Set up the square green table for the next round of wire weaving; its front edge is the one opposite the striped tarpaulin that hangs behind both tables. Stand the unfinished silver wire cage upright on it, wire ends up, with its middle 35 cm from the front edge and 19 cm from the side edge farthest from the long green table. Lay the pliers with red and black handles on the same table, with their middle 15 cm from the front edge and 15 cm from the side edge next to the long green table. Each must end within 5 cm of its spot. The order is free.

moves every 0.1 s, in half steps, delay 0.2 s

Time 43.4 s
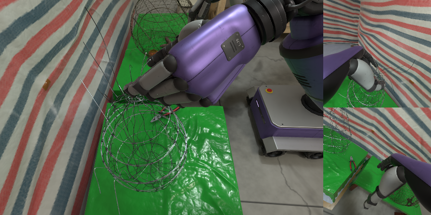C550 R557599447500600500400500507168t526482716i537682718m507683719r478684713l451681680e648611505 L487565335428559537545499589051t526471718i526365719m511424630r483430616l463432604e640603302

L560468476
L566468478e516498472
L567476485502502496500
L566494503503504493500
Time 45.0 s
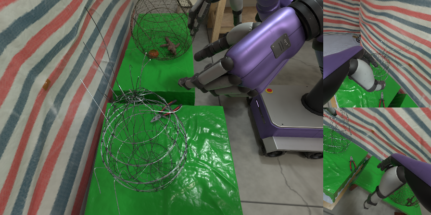C550 R557599447500600500400500507168t526482716i537682718m507683719r478684713l451681680e648611505 L520576352436561546548486586050t526471718i526365719m511424630r483430616l463432604e653617304

L510544559504504495500
L508546558504504495500
L508546558504502495500e503518534
L508544558505502493500
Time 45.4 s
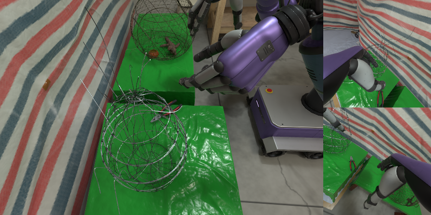C550 R557599447500600500400500508168t526482716i537682718m507683719r478684713l451681680e648611505 L522588367440562550550481584050t526471718i526365719m511424630r483430616l463432604e655622311

L510544557505504493500
L510546557504504495500
L510548559504504495500
L509546560506504496500e510518533
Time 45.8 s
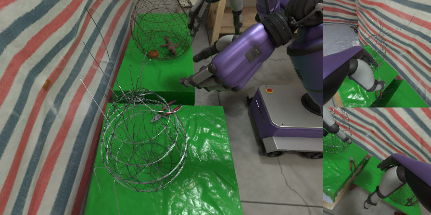C550 R557599447500600500400500508168t526482716i537682718m507683719r478684713l451681680e648611505 L523598379443563553551476583050t526471718i526365719m511424630r483430616l463432604e656626318

L510544559506502496500e508514532
L509546556504502495500
L510546559504504495500
L508546558504502495500
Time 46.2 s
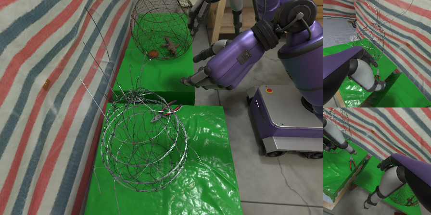C550 R557599447500600500400500508168t526482716i537682718m507683719r478684713l451681680e648611505 L525609392446563556551471581050t526471718i526365719m511424630r483430616l463432604e659631324

L510546559504502495500e507514534
L510546559504504495500
L509544554506504496500
L507534544
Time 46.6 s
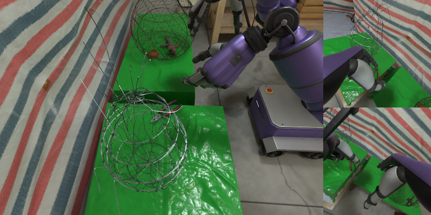C550 R557599447500600500400500508168t526482716i537682718m507683719r478684713l451681680e648611505 L527619405450563559552467579050t526471718i526365719m511424630r483430616l463432604e662634332

L506522531503500499500
L504508517501500498500
hold
hold
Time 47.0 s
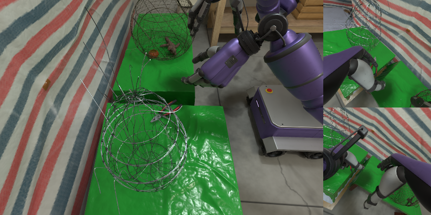C550 R557599447500600500400500508168t526482716i537682718m507683719r478684713l451681680e648611505 L528627415452562562552464577050t526471718i526365719m511424630r483430616l463432604e665637338

L503498499
Lt501500500i500499500
Lt527490501i500480500m499500509r500500502
Lt573452488i505447492m497481555r499500530l500502507
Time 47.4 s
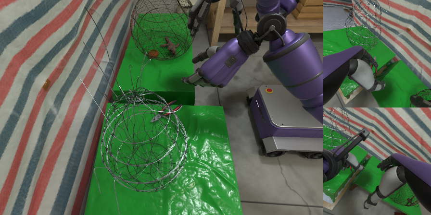C550 R557599447500600500400500507168t526482716i537682718m507683719r478684713l451681680e648611505 L529628416452563562552463577050t526471718i526365719m511424630r483430616l463432604e665637338

Lt591413460i512413472m495406588r493453584l494487551
Lt562387431i516415459m497330550r487362580l478427577
Lt504393423i514448468m500332488r488329526l460368543
Lt477431449i509480484r494369470l472376497
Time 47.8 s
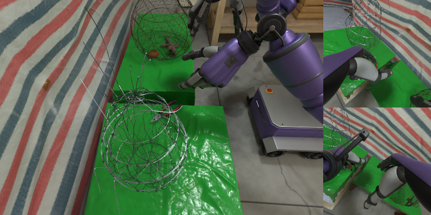C550 R557599447500600500400500507168t526482716i537682718m507683719r478684713l451681680e648611505 L529628416452563562552463577046t599428707i531310711m508401692r482428655l466433620e665637339

Lt482471477i505488488r499447466l489430472
Lt486492498i502491490m500493493r500484484l502480485
L500498500t492497501l502490490e489494495
L493504501m500499499r500497497e483488488
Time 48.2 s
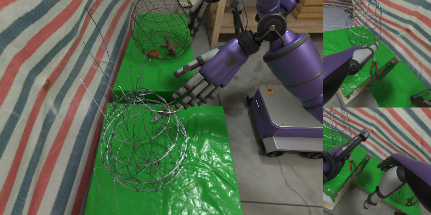C550 R557599447500600500400500507168t526482716i537682718m507683719r478684713l451681680e648611505 L529628416452563561552464578050t605321630i546256677m508234681r470252676l428295659e665637338

L485508504e478484486
L475514509501502498500t501500499e468478484
L469520511500500496500e466478494
L466524509t501500500
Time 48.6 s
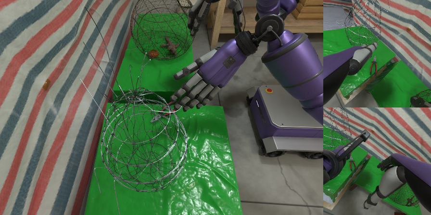C550 R557599447500600500400500507168t526482716i537682718m507683719r478684713l451681680e648611505 L527629417452563562552463577051t597318630i547249669m508232679r469247670l430286649e663635336

L466522509499500497500t499500500
L466524509
L463522510500498500500t497499500e475486518
L467522510501498498500t498499500e468478504
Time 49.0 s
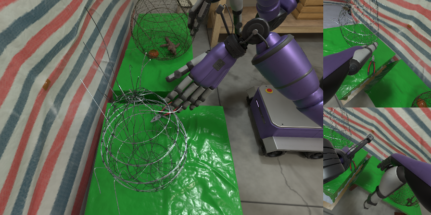C550 R557599447500600500400500508168t526482716i537682718m507683719r478684713l451681680e648611505 L519635419454564562551462577052t599319630i547249669m508232679r469247671l430285649e657632336

L468522508499498497500e462472492
L466522503t502501500e465474500
L466524498498498499500t500501500e474482510
L465522496499498497500t499500500
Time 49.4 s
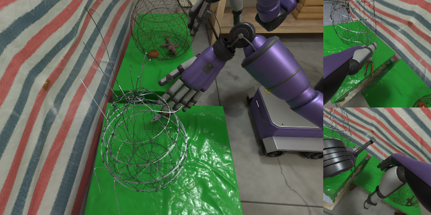C550 R557599447500600500400500508168t526482716i537682718m507683719r478684713l451681680e648611505 L511640421456565562550461577051t597318630i547249669m508232679r469247671l430285649e651628336

L465522496t499500500
L464520498498498499500
L464522498e473482521
L464522498498496499500e469474511
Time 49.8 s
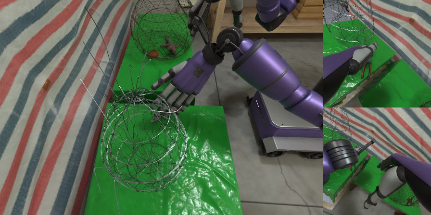C550 R557599447500600500400500508168t526482716i537682718m507683719r478684713l451681680e648611505 L503646421457566562549460577051t597318630i547249669m508232679r469247671l430285649e647625338

L467522495e469476511
L475520487500498500500e481486509
L488520477500498500500e491494505
L496516474
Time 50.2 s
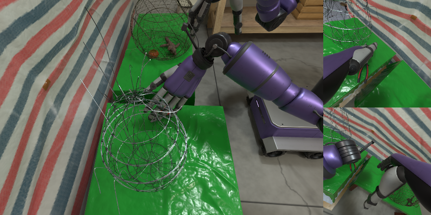C550 R557599447500600500400500508168t526482716i537682718m507683719r478684713l451681680e648611505 L495652421458567561548459578051t597318630i547249669m508232679r469247671l430285649e642621339

L502510479
L503504488
hold
hold
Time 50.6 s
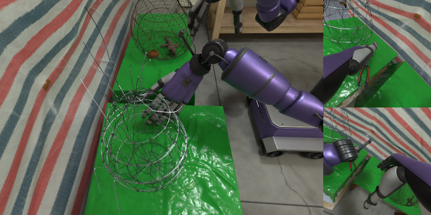C550 R557599447500600500400500507168t526482716i537682718m507683719r478684713l451681680e648611505 L493656416458567561548459578051t597318630i547249669m508232679r469247671l430285649e643621336

hold
hold
L501500498
L502500494
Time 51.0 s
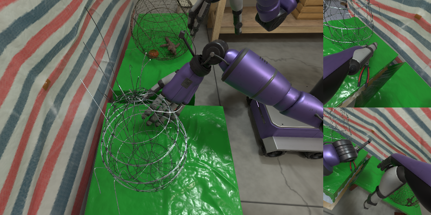C550 R557599447500600500400500507168t526482716i537682718m507683719r478684713l451681680e648611505 L493656416458567561547459578051t597318630i547249669m508232679r469247671l430285649e643621336

L501502492
L502502490
L502502490
L502502490
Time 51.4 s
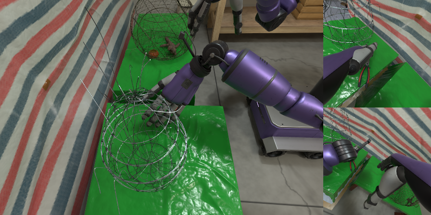C550 R557599447500600500400500507168t526482716i537682718m507683719r478684713l451681680e648611505 L493656415458567561547459578051t597318630i547249669m508232679r469247671l430285649e643621336

L502504490
L502504490r499499499
L503504488
L502502490
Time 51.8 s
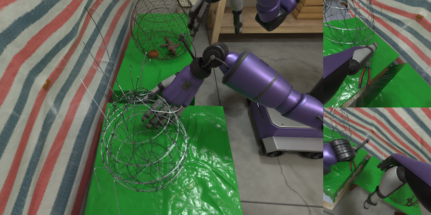C550 R557599447500600500400500507168t526482716i537682718m507683719r478684713l451681680e648611505 L493657413458567561547460578051t597318630i547249669m508232679r470247671l430285649e644622335

L502502490
L500502489
L501500487
L501498487
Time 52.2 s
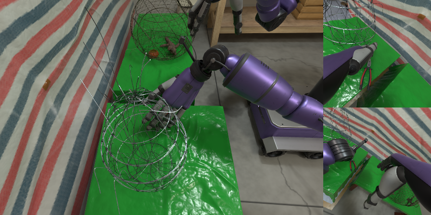C550 R557599447500600500400500507168t526482716i537682718m507683719r478684713l451681680e648611505 L493659411458567561547459578051t597318630i547249669m508232679r469246671l430285649e645622333

L501496487
L501496487
L501498487m500499498
L503498488
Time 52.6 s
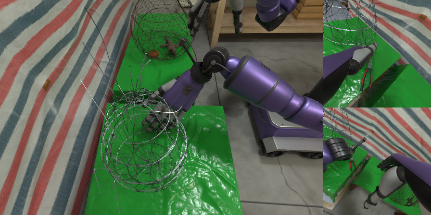C550 R557599447500600500400500507168t526482716i537682718m507683719r478684713l451681680e648611505 L493659409458567561547459578051t597318630i547249669m508232679r469246670l430285649e646622332

L503498488e490492498
L503496488
L502496490m500498498
L501496494m500498498
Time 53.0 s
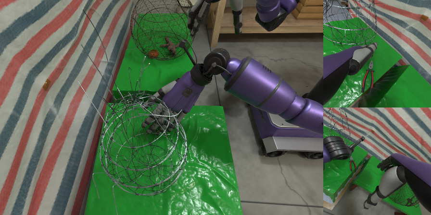C550 R557599447500600500400500507168t526482716i537682718m507683719r478684713l451681680e648611505 L493659406458567561547459578051t597318630i547249669m508233679r469246670l430285649e646622330

Lm500498498
L501496498
hold
hold
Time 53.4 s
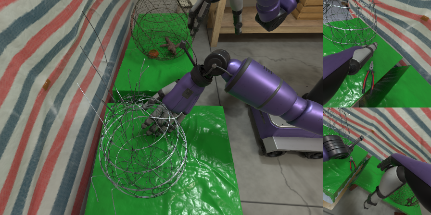C550 R557599447500600500400500507168t526482716i537682718m507683719r478684713l451681680e648611505 L493659404458567561547459578052t597318630i547249669m507231678r469246670l430285649e646622329

hold
L502496494
L501496492m501499499
L503498488
L503498488
L503498488
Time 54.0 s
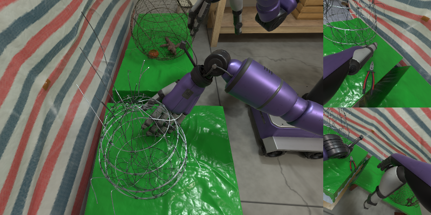C550 R557599447500600500400500507168t526482716i537682718m507683719r478684713l451681680e648611505 L493659403458567561547459578052t597318630i547249669m508231678r469246670l430285649e646622328

L503496488
L503498488
L501498487
L501498487
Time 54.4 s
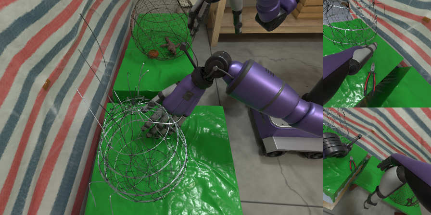C550 R557599447500600500400500507168t526482716i537682718m507683719r478684713l451681680e648611505 L493659401458567561547459578051t597318630i547249669m508232678r469246670l430285649e647622326

L503498488m499499499
L503498488
L501498487
L501496487
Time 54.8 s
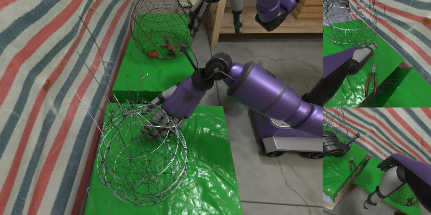C550 R557599447500600500400500507168t526482716i537682718m507683719r478684713l451681680e648611505 L493659398458567561548459578051t597318630i547249669m508232679r469246670l430285649e648622325

L503496488m500499498
L502496490
Lm500498497
hold
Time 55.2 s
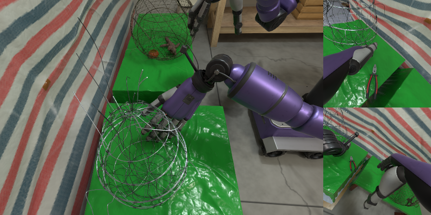C550 R557599447500600500400500507168t526482716i537682718m507683719r478684713l451681680e648611505 L493659396458567561548459578051t597318630i547249669m508233679r469246670l430285649e648622324

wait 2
L501496498
L502496496
L502498494
L502498490
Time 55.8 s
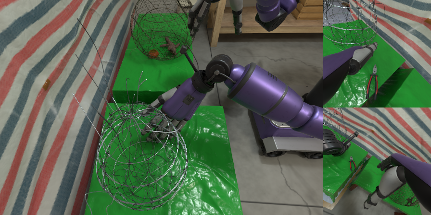C550 R557599447500600500400500507168t526482716i537682718m507683719r478684713l451681680e648611505 L493659396458567561547459578051t597318630i547249669m507232678r469246670l430285649e648622323

L503498488
L501496487
L502496490
L502498490
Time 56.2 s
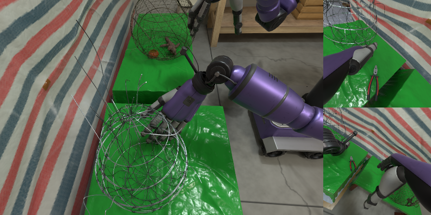C550 R557599447500600500400500507168t526482716i537682718m507683719r478684713l451681680e648611505 L493659394458567561547459578051t597318630i547249669m507232678r469246670l430285649e649622322

L503498488e489492500
L501498487
L501496487
L501496487m500498499
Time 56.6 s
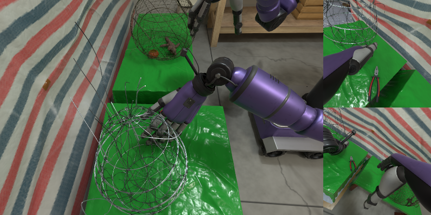C550 R557599447500600500400500507168t526482716i537682718m507683719r478684713l451681680e648611505 L493659391458567561547459578051t597318630i547249669m507232678r469246670l430285649e649622320

L503496488
L502498490
L501498492m501501500
Lm501502502
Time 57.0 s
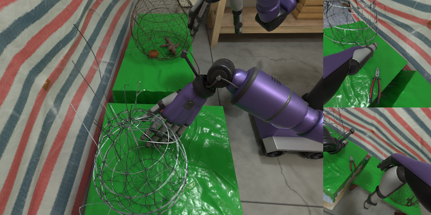C550 R557599447500600500400500507168t526482716i537682718m507683719r478684713l451681680e648611505 L493659389458567561547459578052t597318630i547249669m508231678r469246670l430285649e649622319

L503496499m500500499
Lm500497496
hold
hold
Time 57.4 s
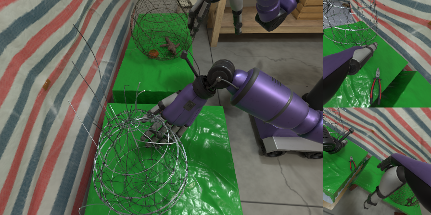C550 R557599447500600500400500507168t526482716i537682718m507683719r478684713l451681680e648611505 L493659388458567561547459578051t597318630i547249669m508233680r469246670l430285649e650622318

hold
Lm500498498
L502496496
L501496494
L502498490
L501498487m500499499
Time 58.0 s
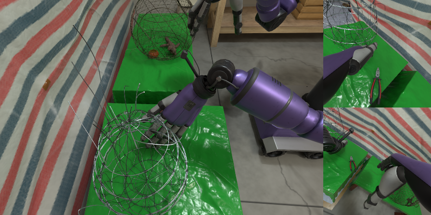C550 R557599447500600500400500507168t526482716i537682718m507683719r478684713l451681680e648611505 L493659388458567561547459578052t597318630i547249669m508231678r469246670l430285649e650622318

L501498487
L501496487m499499499
L503496488m499499498
L502498486
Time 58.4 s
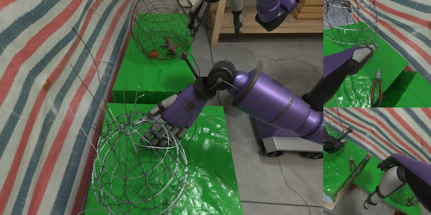C550 R557599447500600500400500507168t526482716i537682718m507683719r478684713l451681680e648611505 L493659386458567561548459578052t597318630i547249669m508231678r469246670l430285649e650621317

L502498486
L501498487
L503496488
L503496488
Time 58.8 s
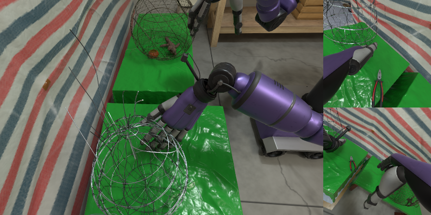C550 R557599447500600500400500507168t526482716i537682718m507683719r478684713l451681680e648611505 L493659383458567561547459578051t597318630i547249669m507232678r469246670l430285649e651621315

L502498490
L502498494
L503498497m501499499
hold
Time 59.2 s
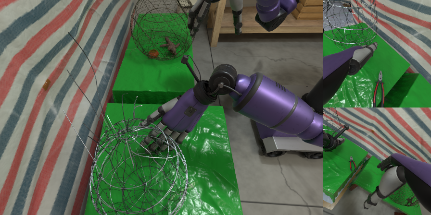C550 R557599447500600500400500507168t526482716i537682718m507683719r478684713l451681680e648611505 L493659381458567561547459578052t597318630i547249669m507231678r469246670l430285649e651621314

hold
hold
L502494510
L501492522e480494522
L503490538m500501501e477494529
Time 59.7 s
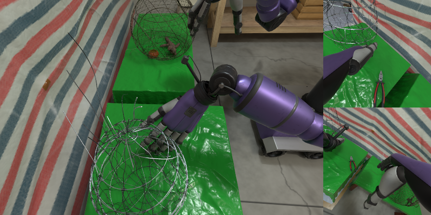C550 R557599447500600500400500507168t526482716i537682718m507683719r478684713l451681680e648611505 L493659381458567561547459578052t597318630i547249669m508231678r469246670l430285649e652621314

L504488545
L505480544
L506470537
L505462533
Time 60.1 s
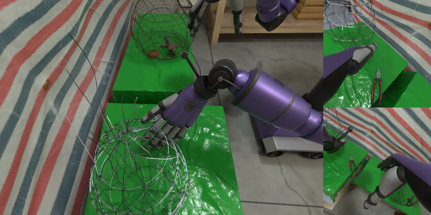C550 R557599447500600500400500508168t526482716i537682718m507683719r478684713l451681680e648611505 L494658388458567561547459578052t597318630i547249669m508231678r469246670l430285649e650621317

L508460527
L507464520
L505474513
L503486508
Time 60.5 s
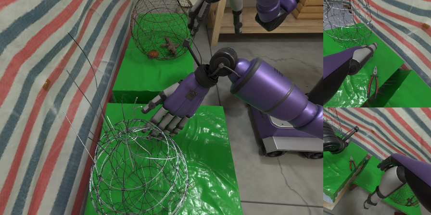C550 R557599447500600500400500507168t526482716i537682718m507683719r478684713l451681680e648611505 L495651395457567560547460579051t597318630i547249669m508232678r469246670l430285649e647621322

hold
hold
hold
L502498501500500500500t501500500
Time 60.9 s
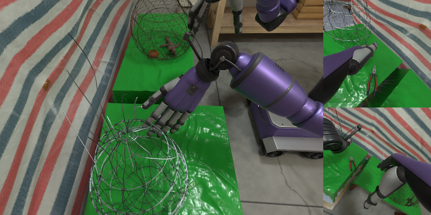C550 R557599447500600500400500507168t526482716i537682718m507683719r478684713l451681680e648611505 L495647397457568560547460579051t597318630i547249669m508232678r469246670l430285649e646620323

Lt518512507i499508510m500504505r501503503
Lt539554534i498523524m501524521r502544532l501514513
Lt525605566i496550540m502548531r507623535l511572534
Lt467645578i496550535m503562530r512669475l527631502
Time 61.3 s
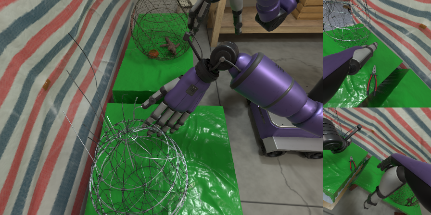C550 R557599447500600500400500507168t526482716i537682718m507683719r478684713l451681680e648611505 L495648397458568560547460578052t601320631i547251671m508232679r469247671l430285649e646620323

Lt401646554i498533520m502553518r511630415l530624444
Lt404598520i499518508m501537509r507556415l509570428
L501496498t443543500i499513505r502508460l510515452
Lt482515496r500500490l506500490
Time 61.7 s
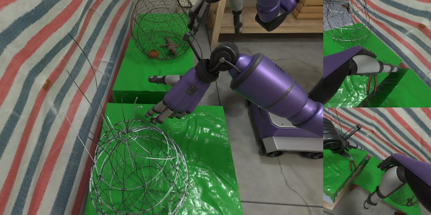C550 R557599447500600500400500507168t526482716i537682718m507683719r478684713l451681680e648611505 L495648397459567561548459578143t587471718i542305713m511298715r481422658l452418654e646620322

Lt494505499r500499497l503499495
hold
Lr500500499l501499497
hold
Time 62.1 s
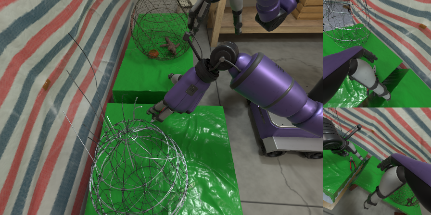C550 R557599447500600500400500507168t526482716i537682718m507683719r478684713l451681680e648611505 L495647397458568560547459578168t528518717i541317718m511317719r483430617l462433608e646620323

Ll500500499
hold
Lt500492502i500508501m500505500
L502498501497506501500t500484502i500515501m500513500
L502500501495512502500i500514500m500513500e491488492
L502500501492518503500i500511500m500513500
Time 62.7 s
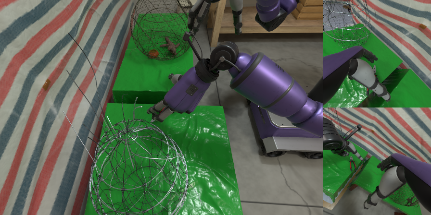C550 R557599447500600500400500507168t526482716i537682718m507683719r478684713l451681680e648611505 L495647397458568560548460578167t527515717i541323719m511320719r483430616l462432604e646620323

L502500501489522504500i500512500m500513500
L502500501489526506500i500513500m500513500
L502502501489526506500t499514497i500512500m500512500
L501502498489524506500i500512500m500512500
